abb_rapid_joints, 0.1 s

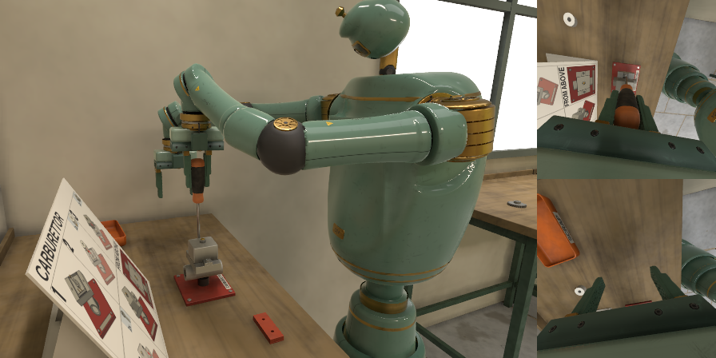R joints 88 43 -83 86 121 -112 -21, 533 -262 157, 0 0 -100, -98 -18 0, 80. L joints 87 -1 -65 73 130 -143 -140, 490 -35 242, 0 0 -100, -100 -7 0, 29. Torso joints 368. Base. Camera 549 777 444, -26 -94 -23, -97 26 3
T_ROB_R: MoveAbsJ [88.3,43.3,-83.1,86.4,120.6,-111.6,-21.5], vmax, fine, tool0;
T_ROB_R: g_MoveTo 79.6;
T_ROB_L: MoveAbsJ [87.4,-1.1,-65.4,72.6,130.4,-143.3,-140.4], vmax, fine, tool0;
T_ROB_L: g_MoveTo 28.9;
Set_torso [368.4];
Set_base [0.0,0.0,0.0];

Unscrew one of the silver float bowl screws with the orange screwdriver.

T_ROB_L: MoveAbsJ [86.7,-1.1,-65.2,72.7,129.5,-143.1,-140.7], vmax, fine, tool0;
T_ROB_L: g_MoveTo 0.0;
Set_base [0.1,0.2,0.0];
